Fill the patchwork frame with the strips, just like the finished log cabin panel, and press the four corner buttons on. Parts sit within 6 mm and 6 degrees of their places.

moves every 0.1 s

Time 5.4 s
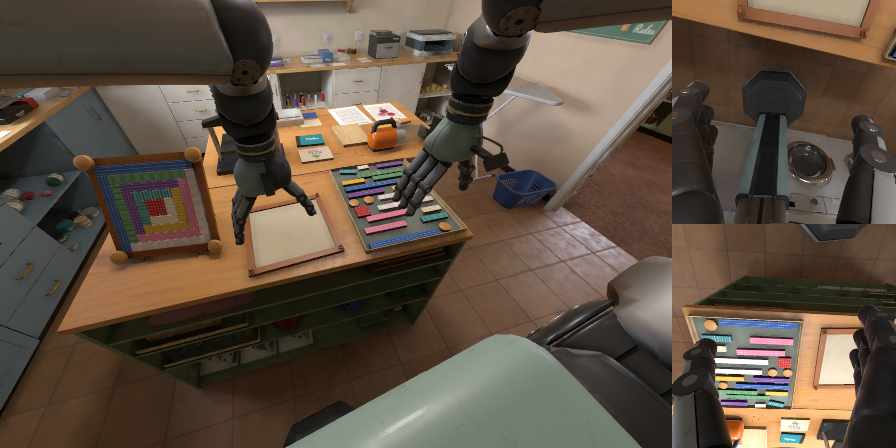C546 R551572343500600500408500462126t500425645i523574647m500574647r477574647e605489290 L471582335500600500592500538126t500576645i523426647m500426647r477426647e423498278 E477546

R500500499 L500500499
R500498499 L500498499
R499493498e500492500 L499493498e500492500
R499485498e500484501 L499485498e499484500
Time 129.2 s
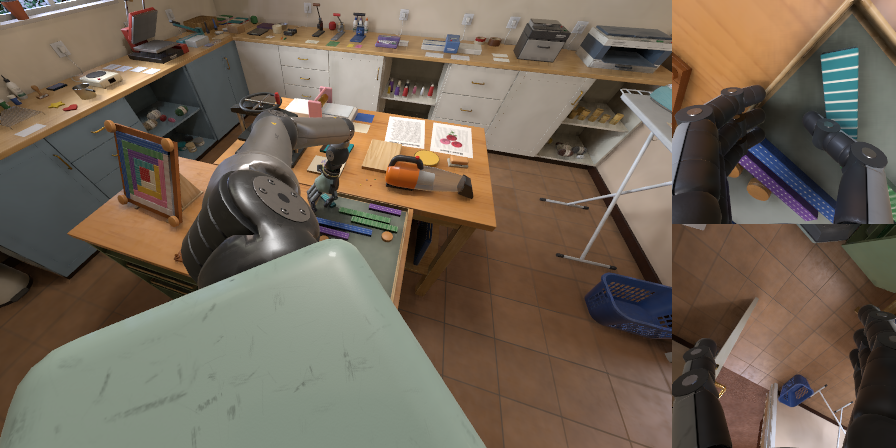C552 R616570189500600500456500590126t500425645i523574647m500574647r477574647e567487132 L486673413470595490590531531034t500527645i523475647m500475647r477475647e468571371 E564552

L498494500
L496488500e495489502
L497484499e493484502
L499483499e495484502
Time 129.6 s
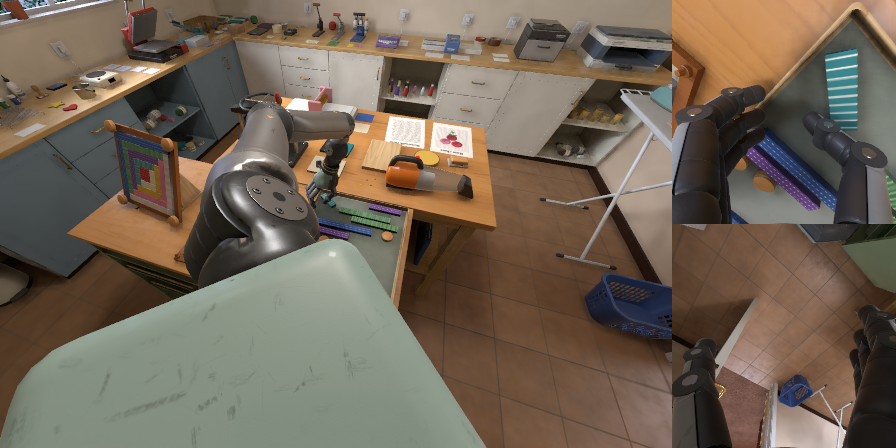C552 R616570189500600500456500590126t500425645i523574647m500574647r477574647e567487132 L486667413471595490590531531034t500527645i523475647m500475647r477475647e466567372 E564552

L500489499e498490501
hold
hold
hold
L507499505503493493500t500499500i500501500m500501500r500501500
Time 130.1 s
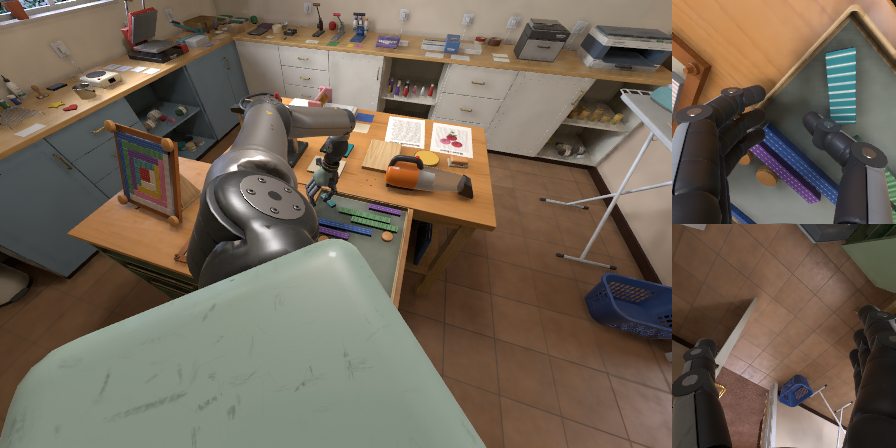C552 R616570189500600500456500590126t500425645i523574647m500574647r477574647e567487132 L486665413470595490590531531034t500527645i523475647m500475647r477475647e465564372 E564552

L515499511506485485500t500497500i500502500m500502500r500502500
L518499514509482483500t500499500i500501500m500501500r500501500
L518500514509483484500
L511501509506489490500
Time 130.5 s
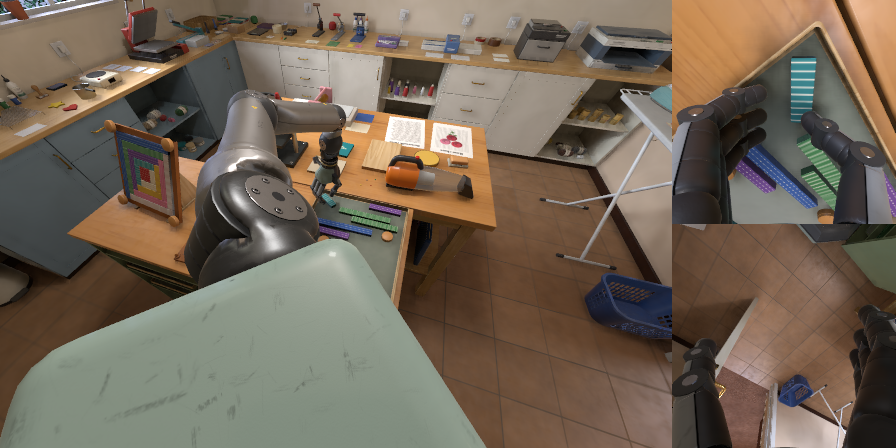C552 R616570189500600500456500590126t500425645i523574647m500574647r477574647e567487132 L494665419494600496584508554031t500526645i523476647m500476647r477476646e458560371 E564552

L504500503
hold
hold
hold
hold
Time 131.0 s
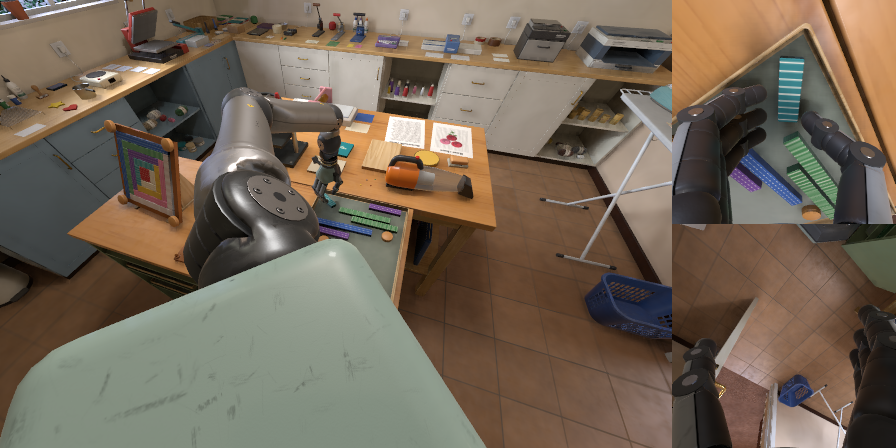C552 R616570189500600500456500590126t500425645i523574647m500574647r477574647e567487132 L495665420497600498582504557032t500526645i523476647m500476647r477476647e456560371 E564552

hold
L498501499
hold
L499500499
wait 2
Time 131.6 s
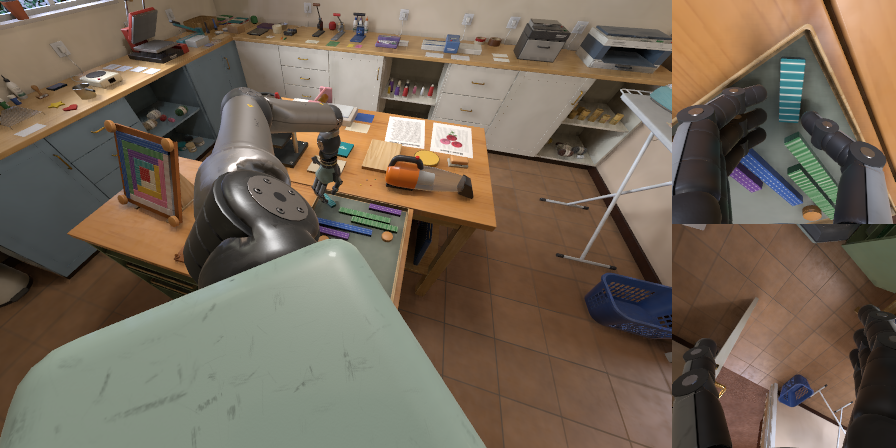C552 R616570189500600500456500590126t500425645i523574647m500574647r477574647e567487132 L495665420497600498582504557032t500526645i523476647m500476647r477476647e456559371 E564552

L501510502500497500500
L502518504500495500500
L502518502
L500512501
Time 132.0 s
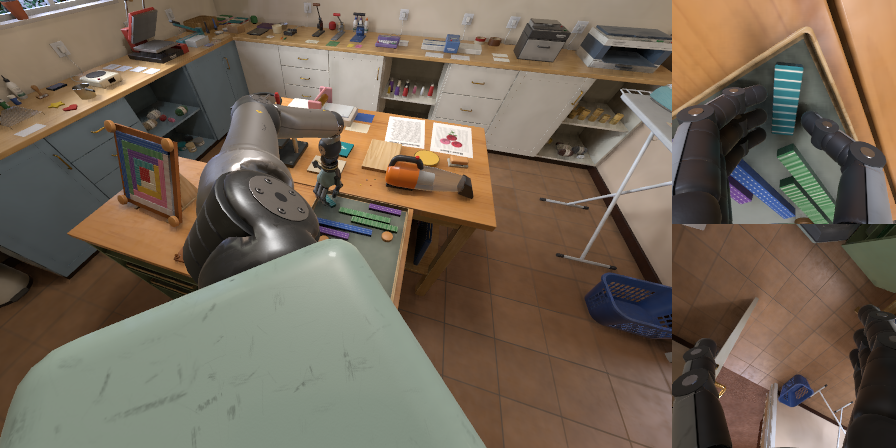C552 R616570189500600500456500590126t500425645i523574647m500574647r477574647e567487132 L495671421497600498580504560032t500526645i523476647m500476647r477476647e459563371 E564552

L499508500
L499507499
L499508499
L499507499
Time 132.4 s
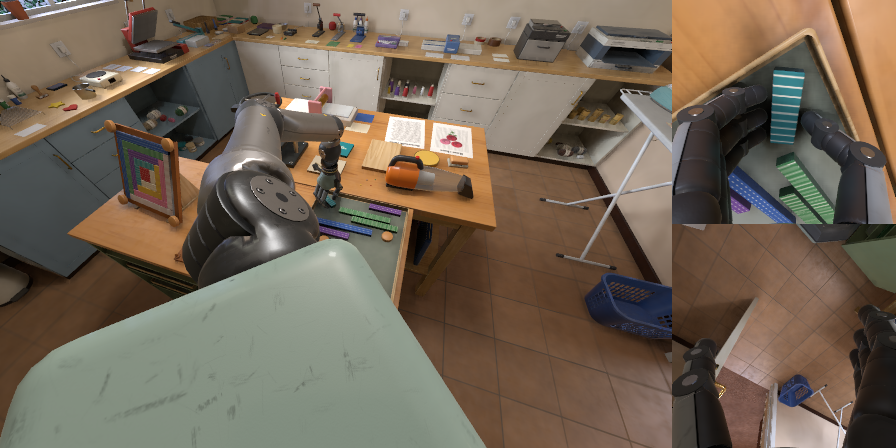C552 R616570189500600500456500590126t500425645i523574647m500574647r477574647e567487132 L495675421497600498580504560032t500526645i523476647m500476647r477476646e461565371 E564552

L499504499
hold
hold
Lt500499501i500502500m500502500r500502500
Lt500496500i500505500m500505500r500505500
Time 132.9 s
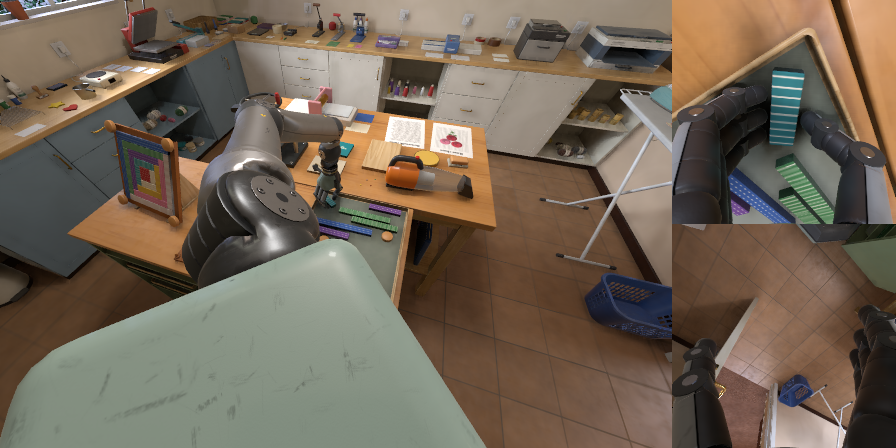C552 R616570189500600500456500590126t500425645i523574647m500574647r477574647e567487132 L495675422497600498580503560030t500525645i523477647m500477647r477477646e461565371 E564552

Li500505500
Lt500495500i500505500m500505500r500505500
Lt500495500i500506500m500505500r500505500
Lm500505500r500505500
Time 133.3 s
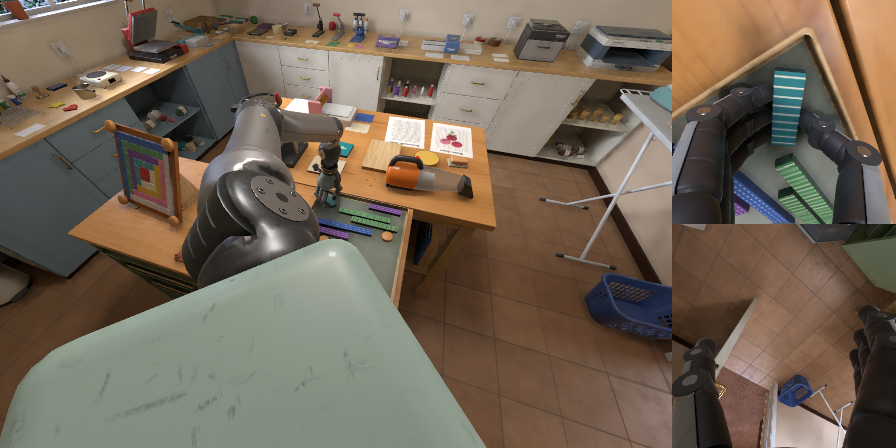C552 R616570189500600500456500590126t500425645i523574647m500574647r477574647e567487132 L495675422497600498580503560023t500523645i523482647m500482647r477482647e461565371 E564552

Lt500499500i500501500m500501500r500501500
L499499498t500495498i500502499m500502499r500501499
L499492498t500491497i500504498m500503498r500503498
L499477499t500488496i500506498m500505498r500505498
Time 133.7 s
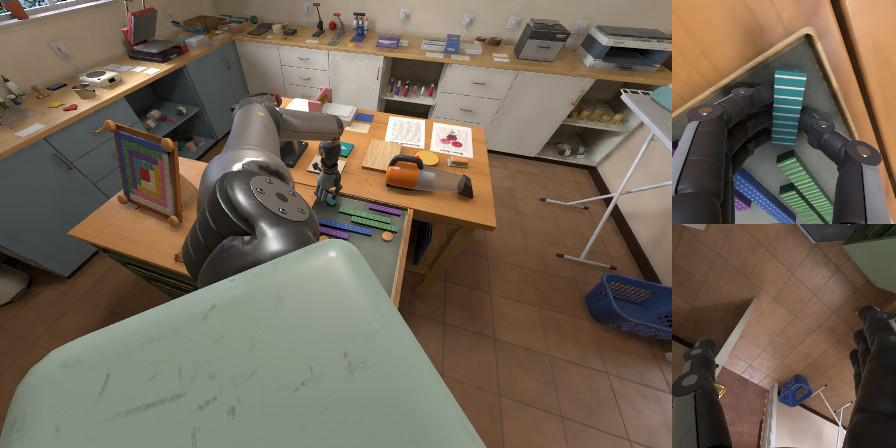C552 R616570189500600500456500590126t500425645i523574647m500574647r477574647e567487132 L495672421497600498580504560022t500522645i523483647m500482646r477482646e460564371 E564552

L498465499
L498474499m500506498
L499491499
hold
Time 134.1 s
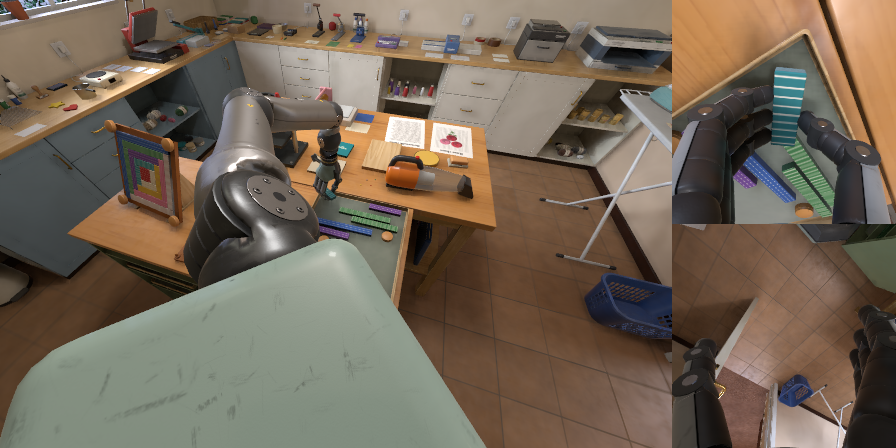C552 R616570189500600500456500590126t500425645i523574647m500574647r477574647e567487132 L495663421497600498580504560021t500521645i523483647m500483646r477482646e457560371 E564552

hold
hold
hold
L483499492499489500500
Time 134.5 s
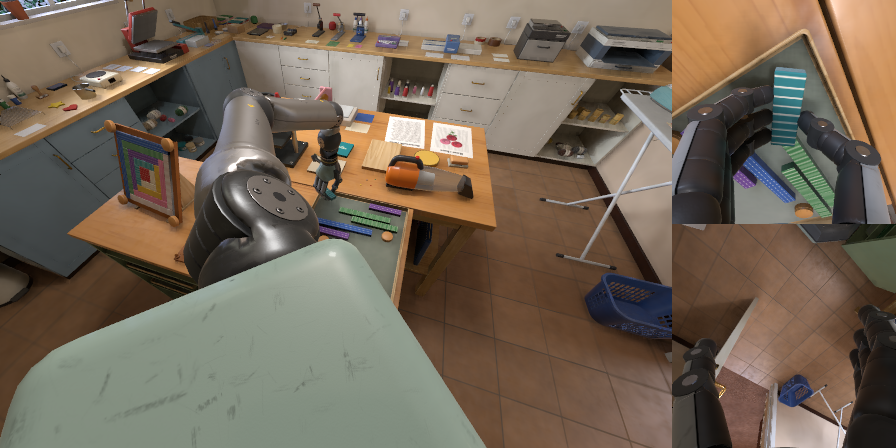C552 R616570189500600500456500590126t500425645i523574647m500574647r477574647e567487132 L495664421497600497579504562021t500521645i523483647m500483646r477482646e457560371 E564552

L466498485498477501500
L458496482497473502500
L458496482497473502500
L458496484497473502500
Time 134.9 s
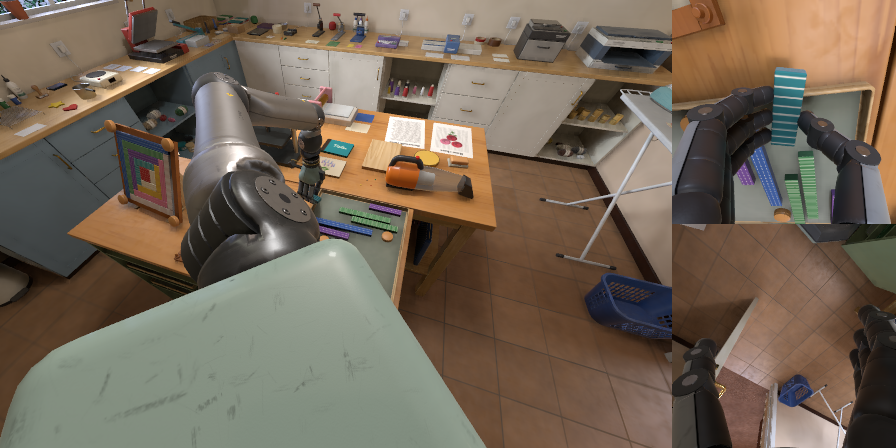C552 R616570189500600500456500590126t500425645i523574647m500574647r477574647e567487132 L480662415496600493552508585021t500521645i523483647m500483646r477482646e447552368 E564552

L457497485497473502500
L457499486497473501500
L456501485496473500500e480486489
L457501485496473500500
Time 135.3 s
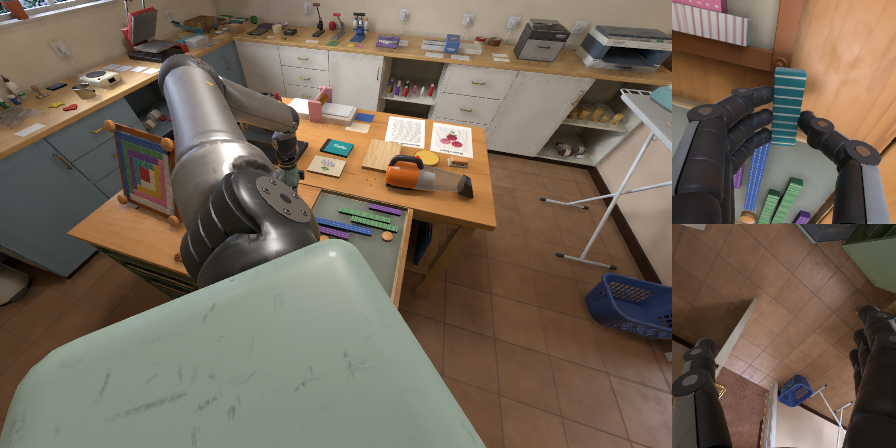C552 R616569189500600500456500590126t500425645i523574647m500574647r477574647e567487132 L459661408499599486509514599021t500521645i523483647m500483646r477482646e438544364 E564552

L457500484497473500500
L457500483497473500500
L458500482497473499500
L458501482497473499500
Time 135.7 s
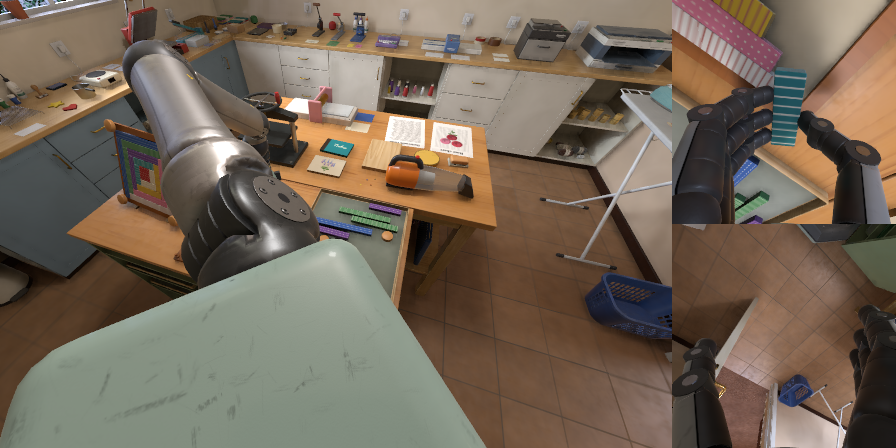C552 R616569189500600500456500590126t500425645i523574647m500574647r477574647e567487132 L440661401506598482469519593021t500521645i523483647m500483646r477482646e431538359 E564552

L457501482497474499500
L458502481497474498500
L459502481497473498500e478502482
L460503482497473498500
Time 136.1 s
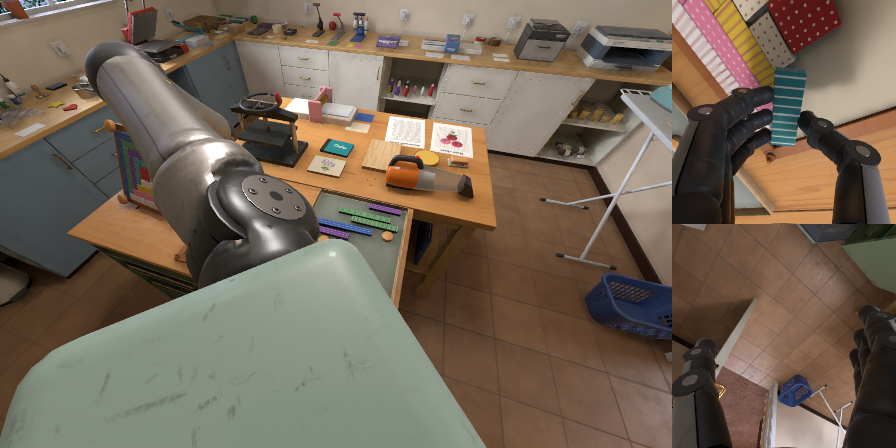C552 R616569189500600500456500590126t500425645i523574647m500574647r477574647e567487132 L423662393516597482436524573021t500521645i523483647m500483646r477482646e422537352 E564552

L460504483498473497500
L459503482498473497500
L459501482499474497500
L458502482499473497500
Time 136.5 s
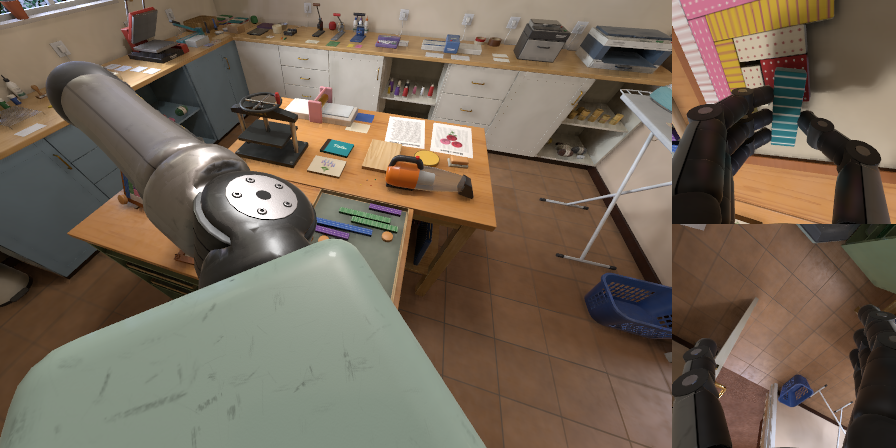C552 R616570189500600500456500590126t500425645i523574647m500574647r477574647e567487132 L408663387525596487416528545021t500521645i523483647m500483646r477482646e413540342 E564552

L460503484499475497500
L475503490499484499500
L491502496
hold
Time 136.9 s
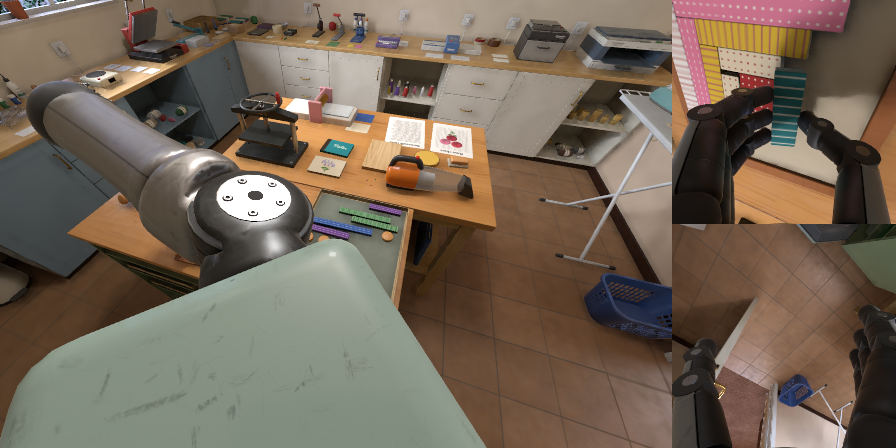C552 R616570189500600500456500590126t500425645i523574647m500574647r477574647e567487132 L397664383530595492408531523021t500521645i523483647m500483646r477482646e408543336 E564552

L501500500
L501502500
L499511500
L498520501
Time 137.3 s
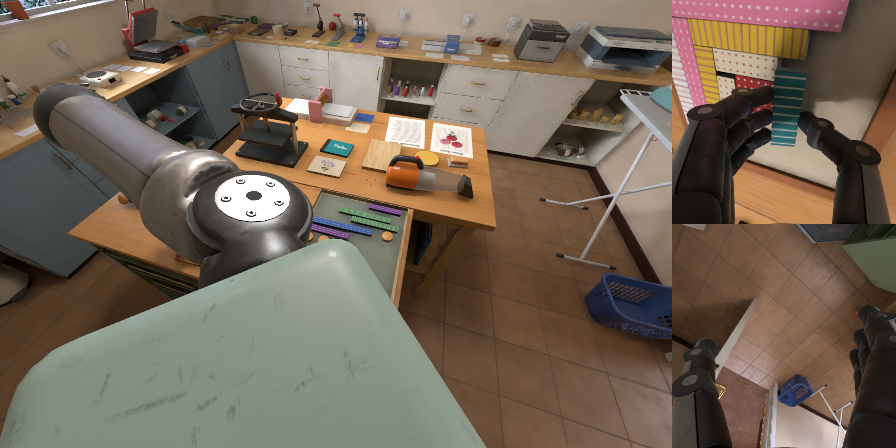C552 R616570189500600500456500590126t500425645i523574647m500574647r477574647e567487133 L397667383530595492408531523021t500521645i523483647m500483646r477482646e408545337 E564552

L500520501
L500514500
L500508498
L499504496
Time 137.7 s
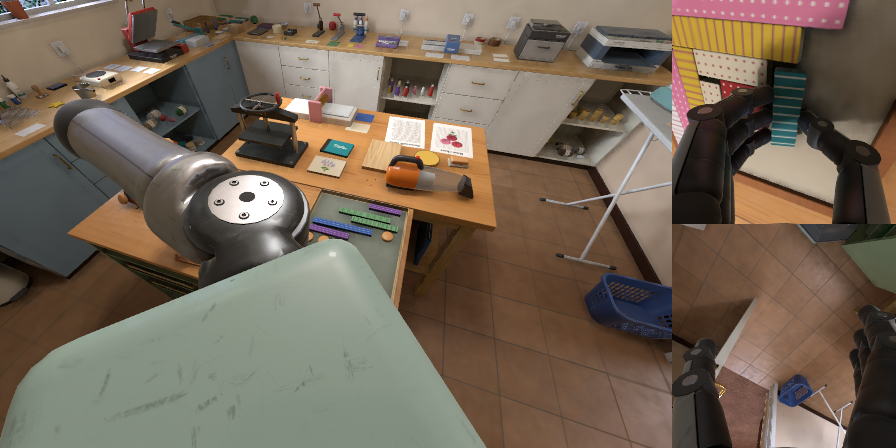C552 R616570189500600500456500590126t500425645i523574647m500574647r477574647e567487132 L397672383530595492408531523021t500521645i523483647m500483646r477482646e409550338 E564552

L498502495
L498501495
L499501496
Lt500492497i500505498m500504499r500504499
Lt500497500i500502500m500501500r500501500
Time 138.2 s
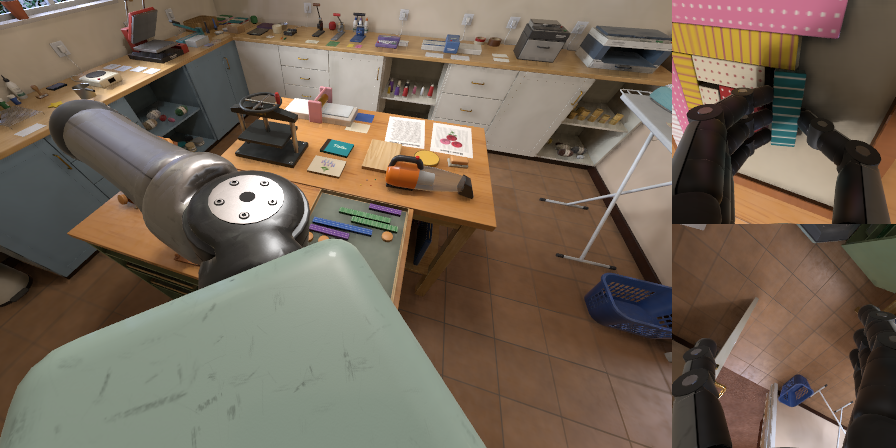C552 R616570189500600500456500590126t500425645i523574647m500574647r477574647e567487132 L396672381530595493408530524021t500521645i523483647m500482646r477482646e408550337 E564552

L500500498t500501500i500499500m500499500r500499500
hold
L499500498t500501500i500499500m500499500r500499500
L499498499t500501500i500499500m500499500r500499500
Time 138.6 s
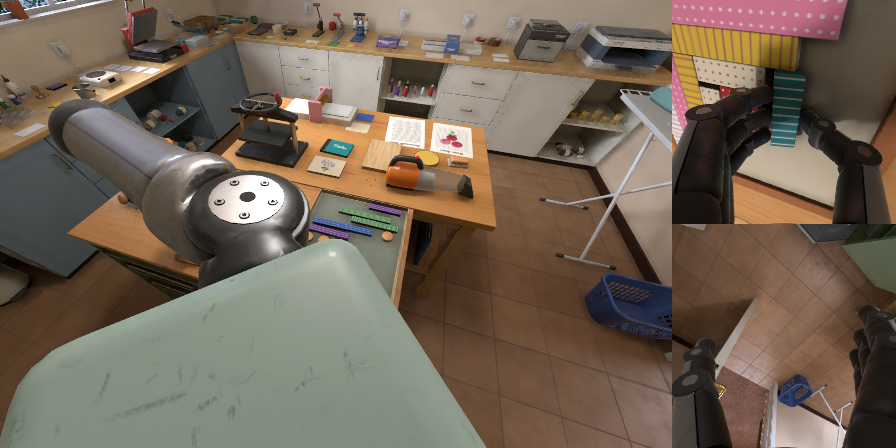C552 R616570189500600500456500590126t500425645i523574647m500574647r477574647e567487132 L396672381530595492408531524024t500523645i523481647m500481647r477481646e408550337 E564552

L500497499t500503500i500497500m500497500r500497500
L503497499t500505500i500496500m500496500r500496500
L505499499t500504500i500496500m500495500r500496500
L505500498t500501500i500496500r500497500
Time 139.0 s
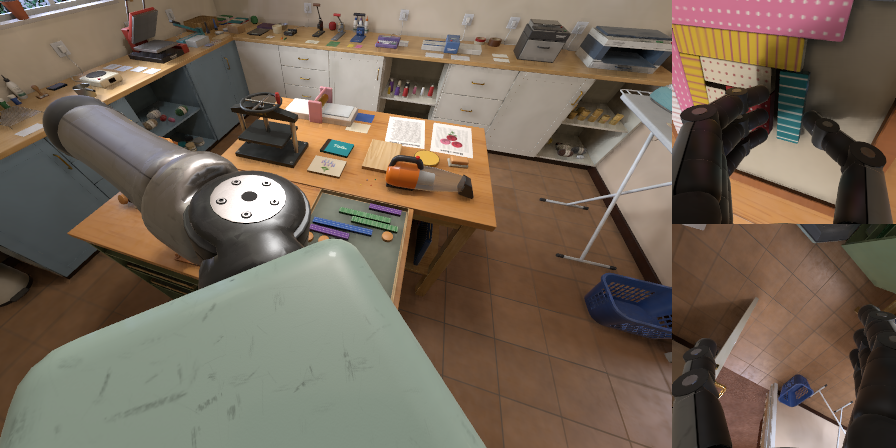C552 R616570189500600500456500590126t500425645i523574647m500574647r477574647e567487132 L397671381530595492408530523031t500526645i523478647m500477647r477477647e408548336 E564552

L505501498500501499500
L504501497
L503500497
L502500498
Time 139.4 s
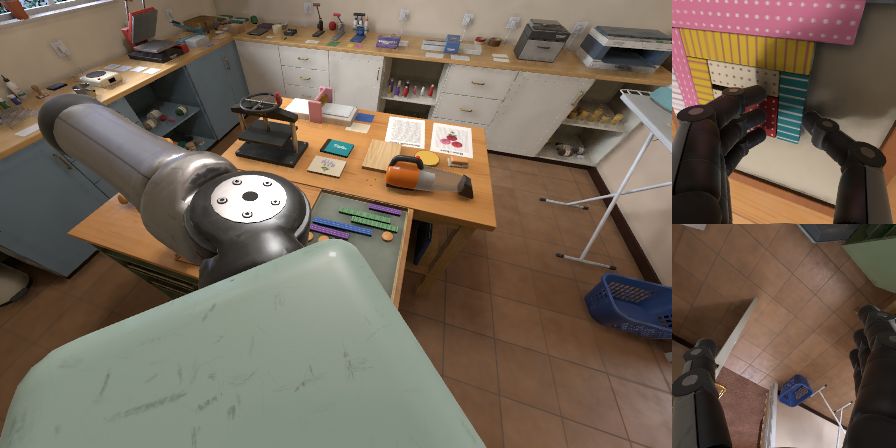C552 R616570189500600500456500590126t500425645i523574647m500574647r477574647e567487132 L398671380530595492408531524033t500526645i523475647m500475647r477476647e407548336 E564552

hold
hold
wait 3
L501501500
hold
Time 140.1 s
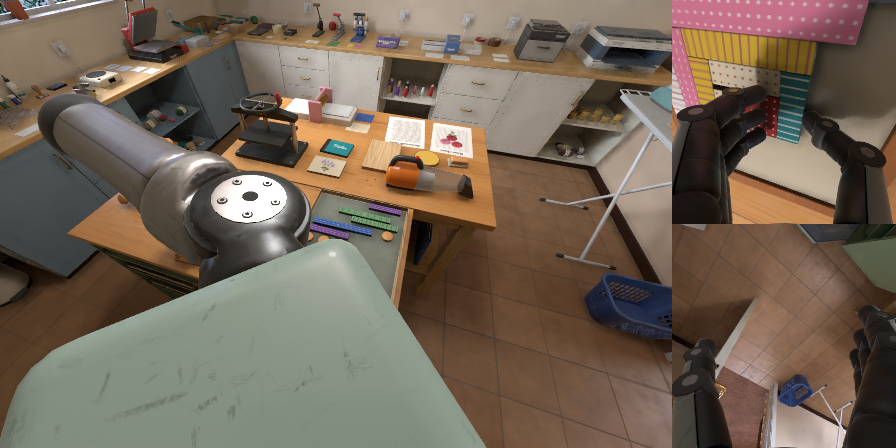C552 R616570189500600500456500590126t500425645i523574647m500574647r477574647e567487132 L399671380530595492408531524033t500526645i523475647m500475647r477476647e407547336 E564552

hold
hold
L497501500
L494500501
L495493501
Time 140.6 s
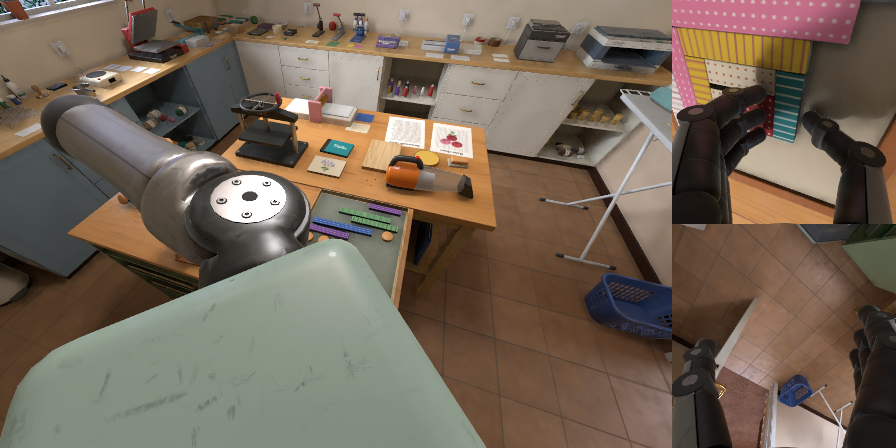C552 R616570189500600500456500590126t500425645i523574647m500574647r477574647e567487132 L398671380530595492408531524033t500526645i523475647m500475647r477476647e408548336 E564552

L498486500501500501500
L502482498502499507500
L505481498503500512500
L504487498502500509500
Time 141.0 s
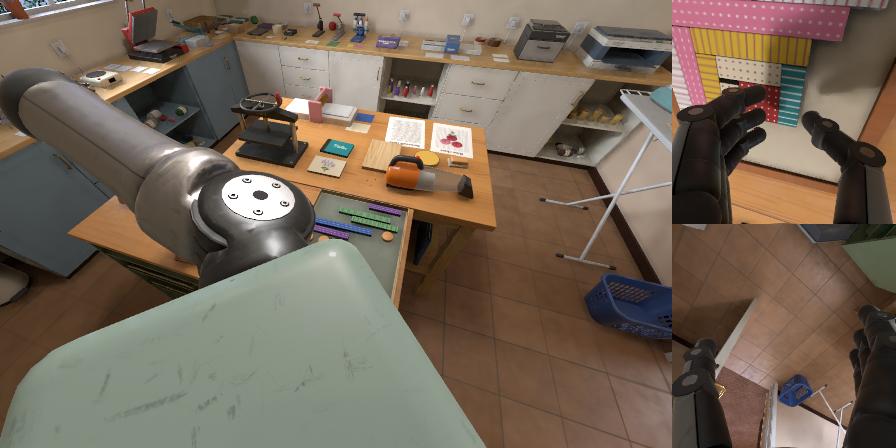C552 R616570189500600500456500590126t500425645i523574647m500574647r477574647e567487133 L398663380519598495405520525033t500526645i523475647m500475647r477476647e406538333 E564552

hold
L500501501
hold
hold
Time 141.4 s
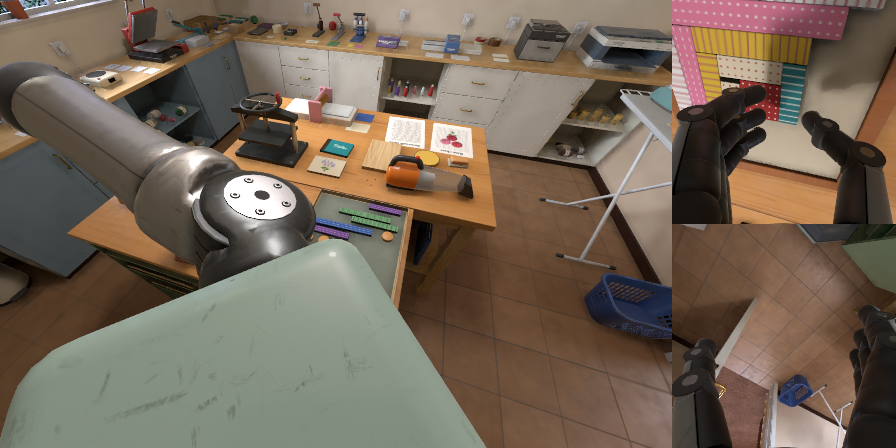C552 R616570189500600500456500590126t500425645i523574647m500574647r477574647e567487132 L398663380519598495405519525033t500526645i523475647m500475647r477476647e406537332 E564552

hold
L525499487501509501500t500498500i500502500m500501500r500501500
L550497475501518502500t500495499i500504499m500503500r500502500e499478490
L560495470501521502500t500498500i500502500m500501500r500501500e501479493
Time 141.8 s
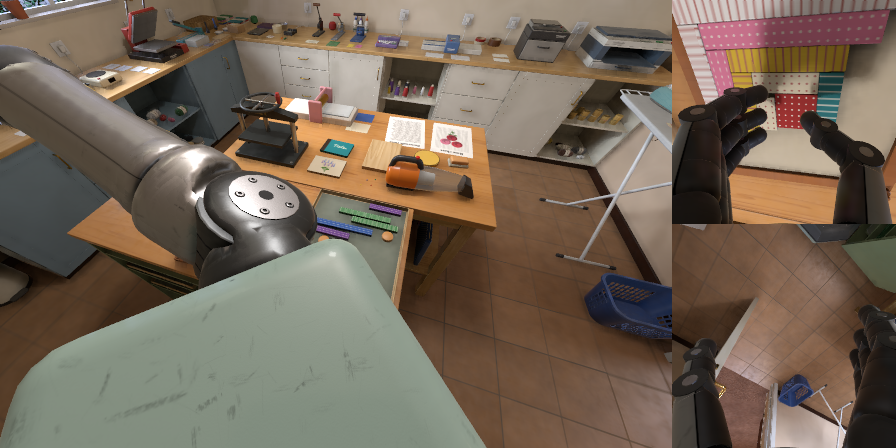C552 R616569189500600500456500590126t500425645i523574647m500574647r477574647e567487132 L409662375516598494409518537031t500525645i523477647m500476647r477476647e406532330 E564552

L559495472501521501500i500501500m500501500r500501500e504483499
L559497472500521501500t500501500e506487504
L561499472500521501500e508492509
L560501476501522501500e510498515
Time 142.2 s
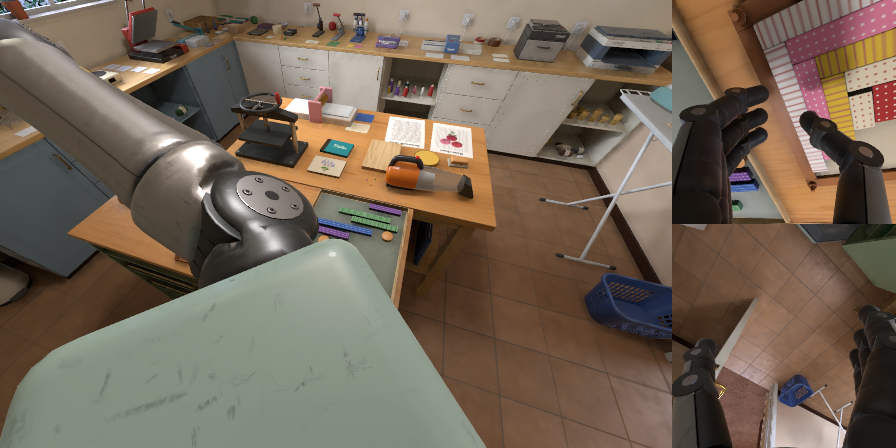C552 R616570189500600500456500590126t500425645i523574647m500574647r477574647e567487132 L438660362511599490427515567030t500524645i523478647m500477647r477477647e409526332 E564552

L561502479502523501500e513504521
L560503487502523501500e517511528
L560503494501523501500e522517534
L563504500501522501500e526523538
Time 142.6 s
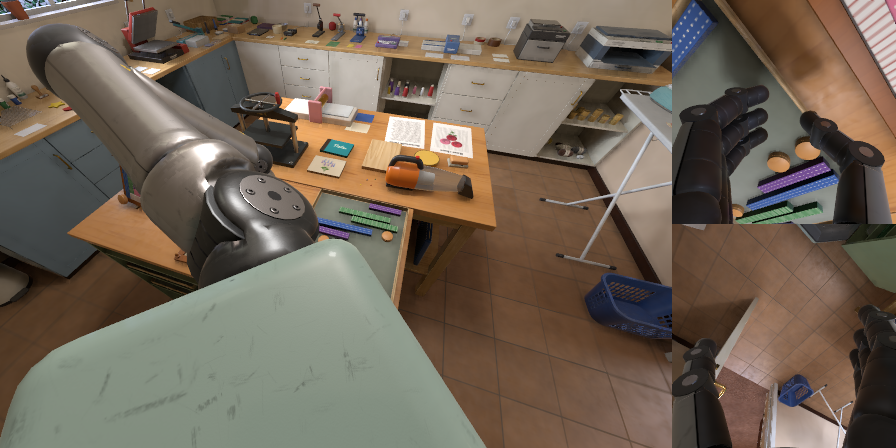C552 R616569189500600500456500590126t500425645i523574647m500574647r477574647e567487133 L464661357505599490455511588030t500524645i523478647m500477647r477477646e416530343 E564552

L564506502502521501500e531528539
L564506499502520501500e535531538
L564505493502519500500
L561504486502517500500
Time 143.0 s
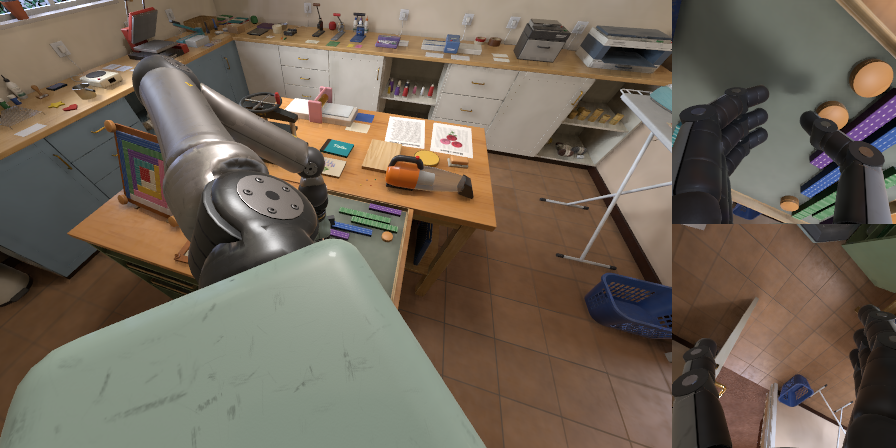C552 R616570189500600500456500590126t500425645i523574647m500574647r477574647e567487132 L491663355502600492482508598030t500524645i523478647m500477647r477477646e431543359 E564552

L557504478502516500500
L554503470502516500500
L548504464502516500500
L544504458501516500500
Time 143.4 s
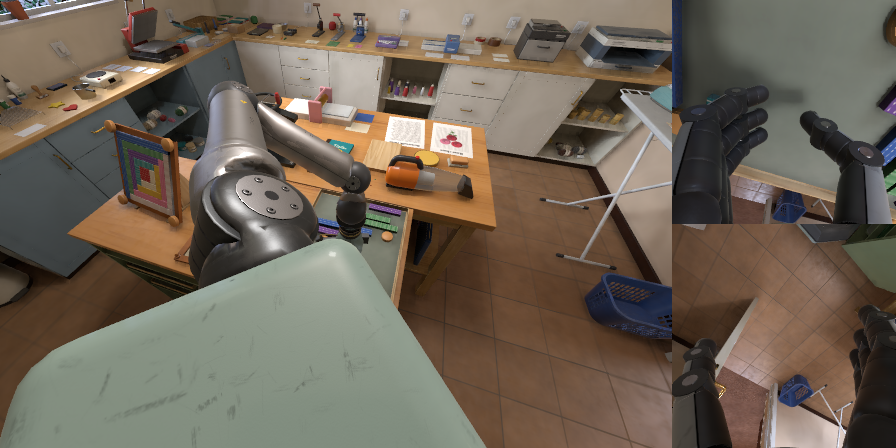C552 R616570189500600500456500590126t500425645i523574647m500574647r477574647e567487132 L514664342500600494506506600030t500524645i523478647m500477647r477477646e451556370 E564552

L540504453501516500500
L530503448502516500500e561530506
L520501447502516500500e557526502
L509500467501511499500e534515498
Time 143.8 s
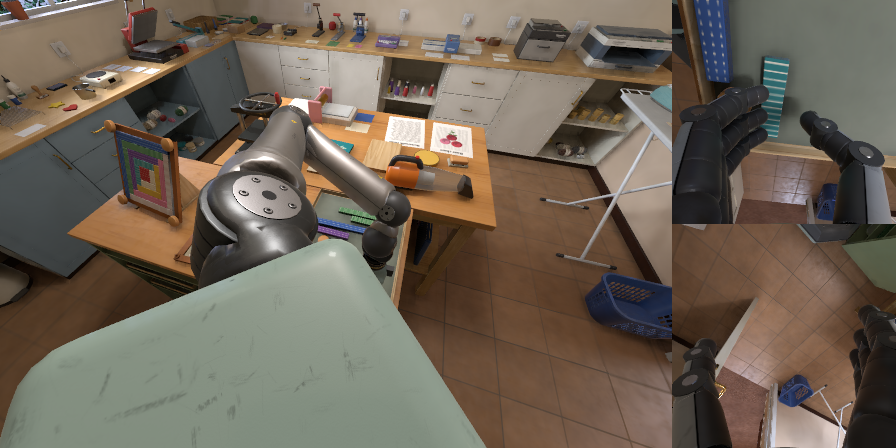C552 R616570189500600500456500590126t500425645i523574647m500574647r477574647e566487132 L525665320499600496530504595030t500524645i523478647m500477647r477477646e476569373 E564552

L502500489e511503499
L498501498e502500499
hold
hold
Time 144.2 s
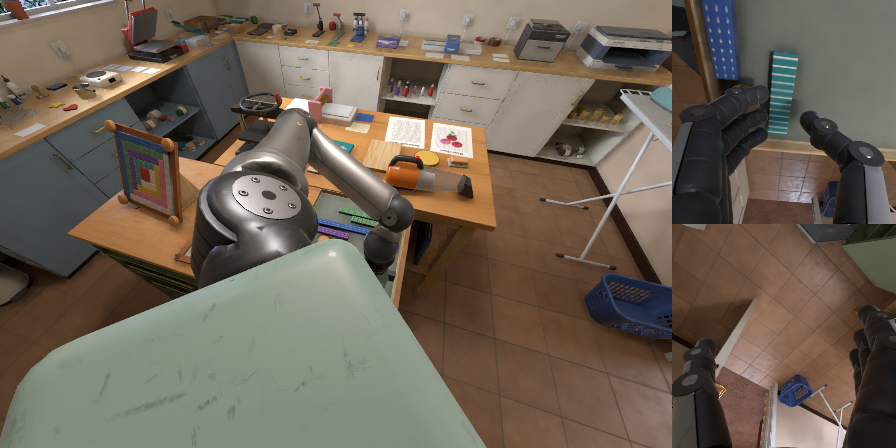C552 R616570189500600500456500590126t500425645i523574647m500574647r477574647e567487132 L526665319500600496531503595030t500524645i523478647m500477647r477477646e480570372 E564552

hold
hold
L498501500
hold
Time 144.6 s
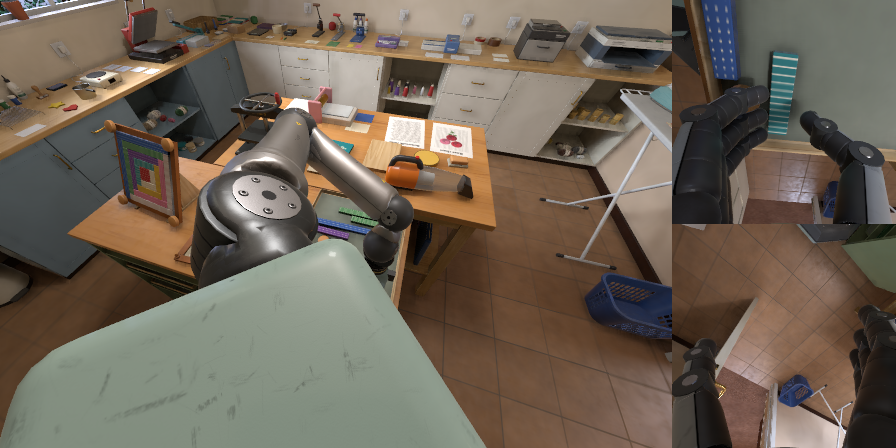C552 R616570189500600500456500590126t500425645i523574647m500574647r477574647e567487132 L526665320499600496531504595030t500524645i523478647m500477647r477477646e479570372 E564552

hold
hold
L499509499498502501500
L499517499496503502500
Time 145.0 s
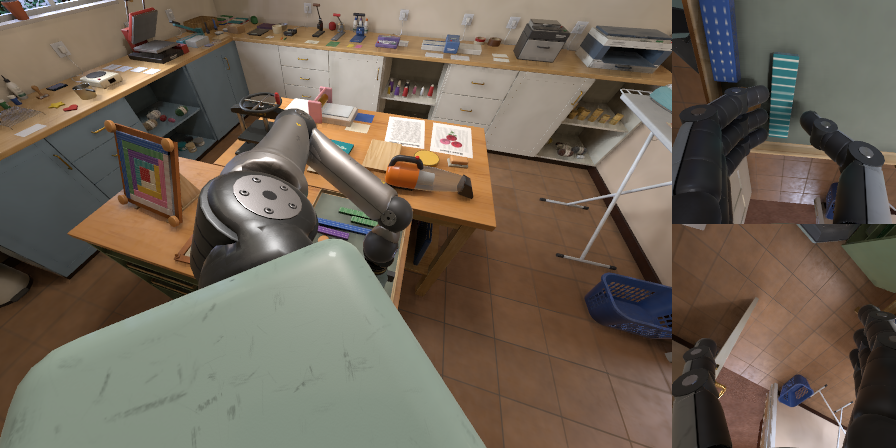C552 R616570189500600500456500590126t500425645i523574647m500574647r477574647e567487132 L525668319498600494532506594030t500524645i523478647m500477647r477477646e479571372 E564552

L499517499496502502500
L499512499498501500500
L499508499502501499500
L499506499506500498500
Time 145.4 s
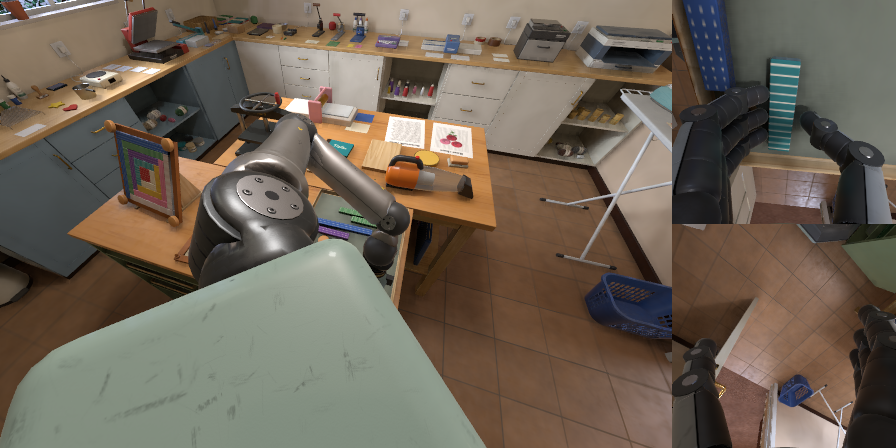C552 R616570189500600500456500590126t500425645i523574647m500574647r477574647e567487132 L525672319497600493534508594030t500524645i523478647m500477647r477477646e479573372 E564552

L499504499505500498500
L499503500
L500502502501500499500
hold
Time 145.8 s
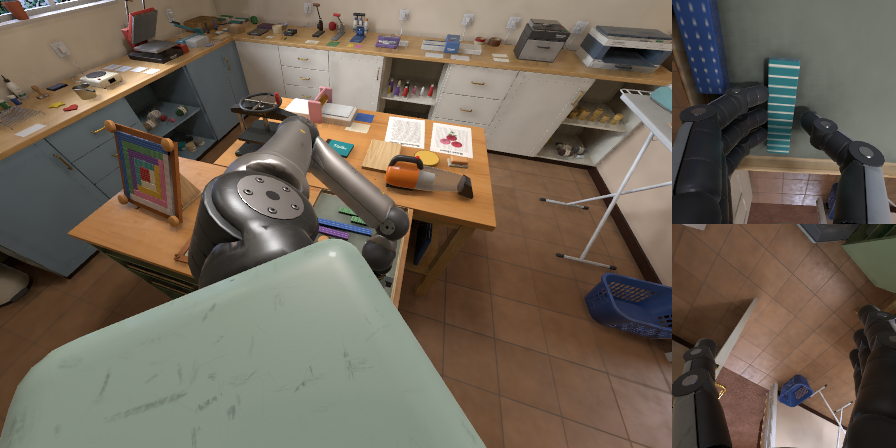C552 R616570189500600500456500590126t500425645i523574647m500574647r477574647e567487132 L526673320500600498534502594030t500524645i523477647m500477647r477477646e480574371 E564552

L500501501501500500500
L499501500t500502500i500498499m500499500r500498500
L498501498
L498500497i500498500
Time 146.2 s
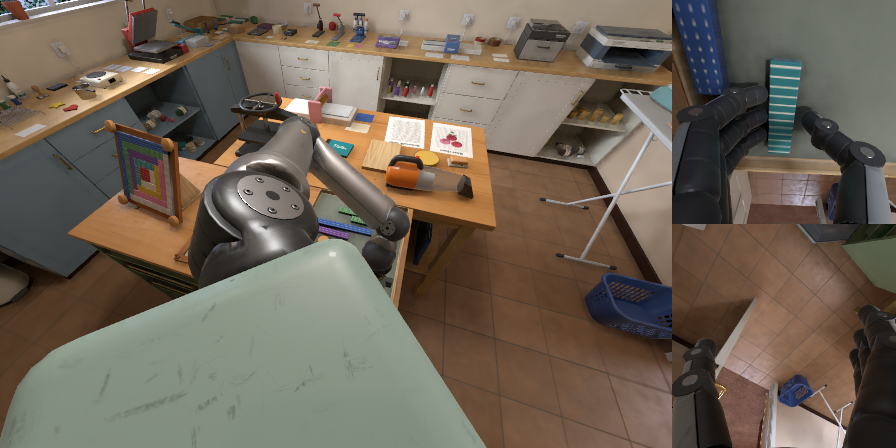C552 R616570189500600500456500590126t500425645i523574647m500574647r477574647e567487132 L525673319499600498534502594032t500526645i523476646m500476647r477476647e481574371 E564552

L498500497499500500500
L499502499498500500500
L500506500
L500508500
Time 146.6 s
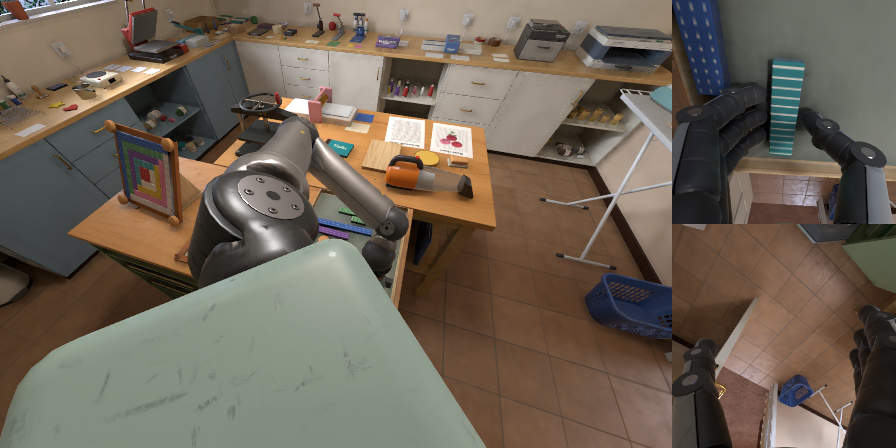C552 R616570189500600500456500590126t500425645i523574647m500574647r477574647e567487132 L526674319499600497534503594032t500526645i523475647m500476647r477476646e480574371 E564552

hold
hold
Lt500497500i500504500m500504500r500503500
Lt500496500i500505500m500505500r500505500
Li500505500m500505500
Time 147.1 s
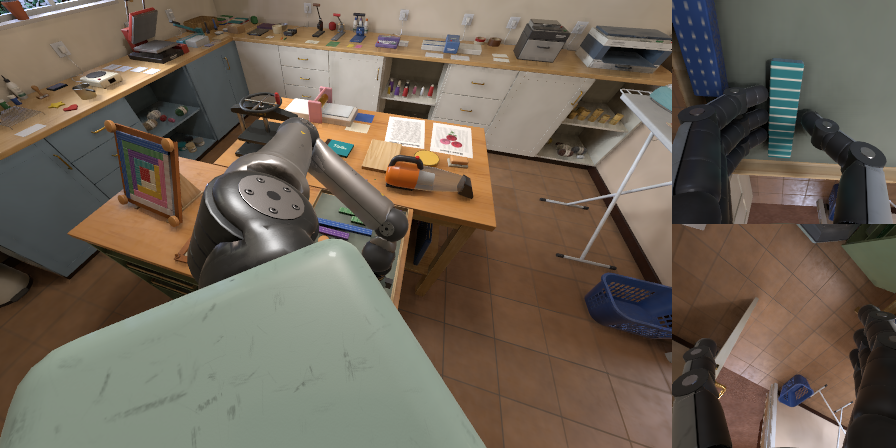C552 R616570189500600500456500590126t500425645i523574647m500574647r477574647e567487132 L526675319499600497534503594029t500525645i523478647m500479647r477478646e480575371 E564552

Lt500496500i500505500m500505500r500505500
Lt500496500i500505500m500505500r500505500
Lt500496500i500505500m500505500r500505500
Lt500501500i500505500m500501500r500505500
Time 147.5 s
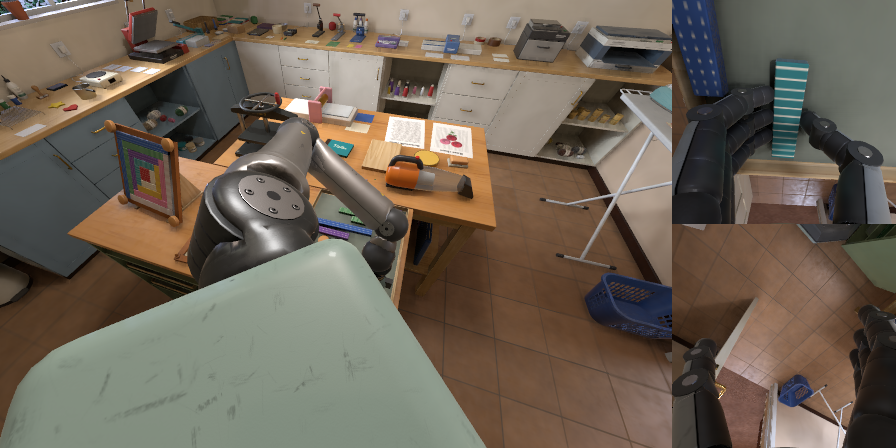C552 R616570189500600500456500590126t500425645i523574647m500574647r477574647e567487132 L526675319499600497534503594023t500524645i523483647m500483647r477483647e480575371 E564552

L498503499t500498499i500501499m500502499r500500499
Lt500494498i500502499m500503499r500502499
Lt500489497i500504498m500505498r500503498
L498500499t500488497i500505498m500506498r500505499
L499496498
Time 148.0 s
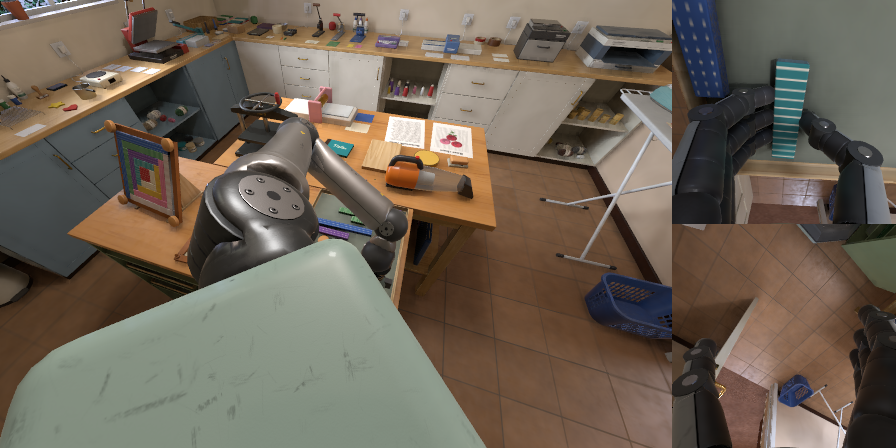C552 R616570189500600500456500590126t500425645i523574647m500574647r477574647e567487132 L525675319499600497534503594021t500522644i523484646m500484647r477483646e480575371 E564552

L500485499t500490497
L499471500r500505498
L499471500
L499485500
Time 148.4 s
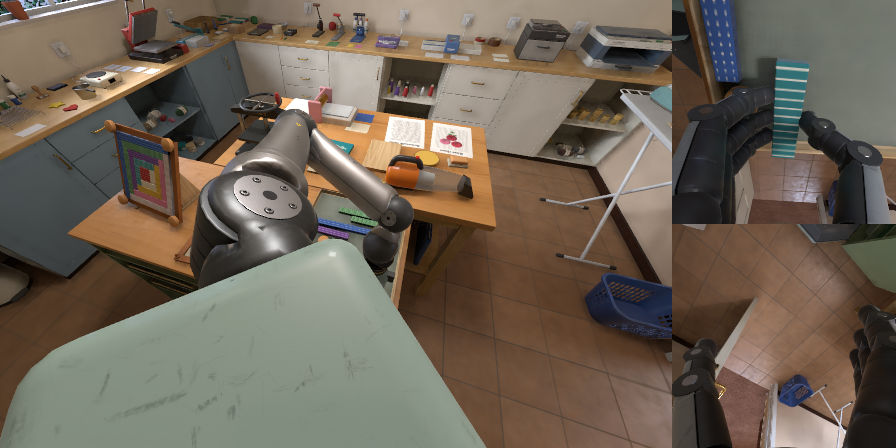C552 R616570189500600500456500590126t500425645i523574647m500574647r477574647e567487132 L525664319500600497534503594021t500522644i523484646m500484647r477484646e479571372 E564552

hold
hold
hold
hold
L489499525499499501500
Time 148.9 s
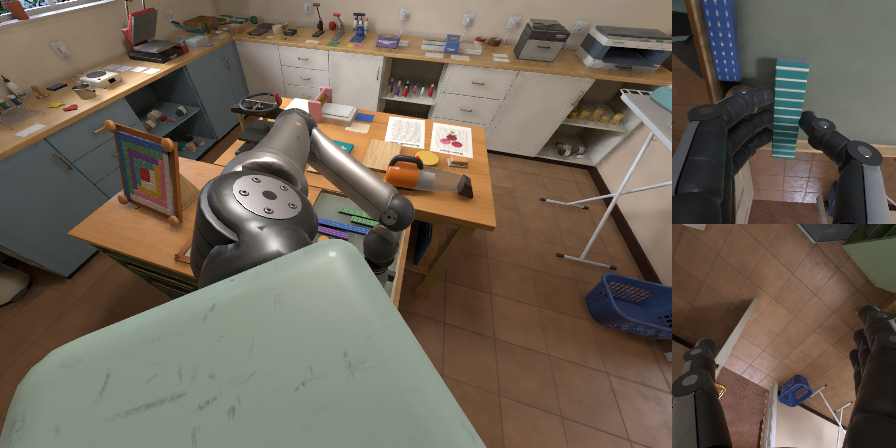C552 R616570189500600500456500590126t500425645i523574647m500574647r477574647e567487132 L525664319499600497534503594021t500522644i523484646m500484647r477484646e479570372 E564552

L478497551497499501500
L467495558497499501500
L461494553497499501500
L456496546497499501500
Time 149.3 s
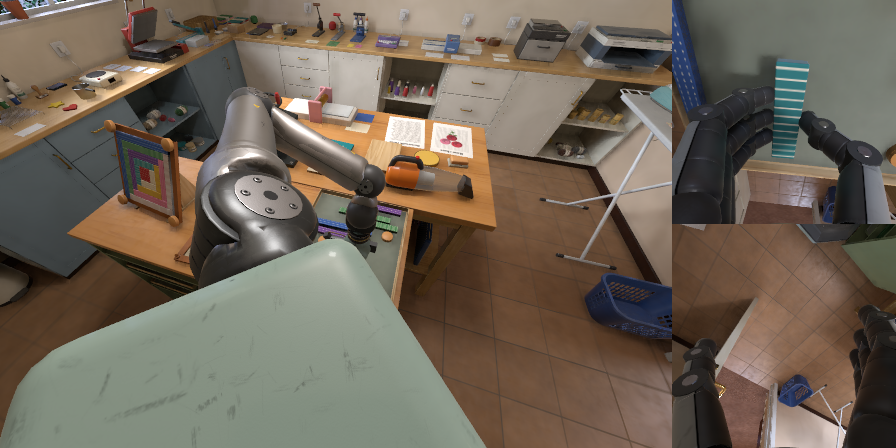C552 R616570189500600500456500590126t500425645i523574647m500574647r477574647e567487132 L514662341497600492532508594021t500522644i523484646m500484647r477484646e455558371 E564552

L451497541497499500500
L444499534497499500500e452473479
L438502527497499501500
L436502517497498501500
